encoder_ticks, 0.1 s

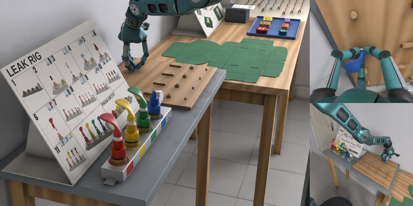R joints 36 40 40 -16 -43 -155, 523 -349 20, -1 0 -100, -60 80 1, 14, tips 0 -14 152, 13 7 153, -15 9 153. Torso joints 800. Base. Camera 262 1167 605, 11 -90 -43, -99 -12 0
2459,2500,2504,1864,1563,287,14,0,-14,152,13,7,153,-15,9,153,800,0,0,2048

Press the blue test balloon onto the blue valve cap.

2459,2498,2513,1865,1558,285,0,0,-8,149,3,3,148,-5,4,148,804,0,0,2048
